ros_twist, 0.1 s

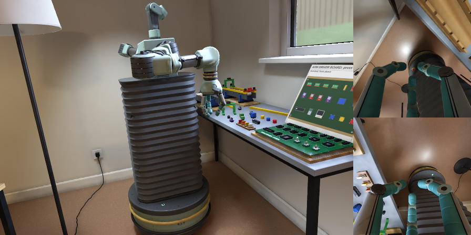R 140 -491 837, 1 7 -100, -78 62 3, 30, tips 0 -23 147, 20 12 147, -20 12 147. L 152 500 819, 8 -9 -99, 93 -36 11, 29, tips 0 22 147, 19 -11 147, -20 -11 146. Base. Camera -276 -1470 1093, 24 94 -24, 96 -27 -10

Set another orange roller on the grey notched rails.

right_twist: {linear: {x: 0.000, y: 0.000, z: 0.000}, angular: {x: 0.00, y: 0.00, z: 0.00}}
right_gripper: {position: 0.030}
right_thumb: {thumb_x: 0.000, thumb_y: 0.000, thumb_z: 0.000}
right_index: {index_x: 0.000, index_y: 0.000, index_z: 0.000}
right_middle: {middle_x: 0.000, middle_y: 0.000, middle_z: 0.000}
left_twist: {linear: {x: -0.004, y: 0.005, z: 0.003}, angular: {x: 0.16, y: 0.01, z: -1.26}}
left_gripper: {position: 0.029}
left_thumb: {thumb_x: 0.000, thumb_y: 0.000, thumb_z: 0.000}
left_index: {index_x: 0.000, index_y: 0.000, index_z: 0.000}
left_middle: {middle_x: 0.000, middle_y: 0.000, middle_z: 0.000}
cmd_vel: {linear: {x: 0.000, y: 0.000}, angular: {z: 0.00}}
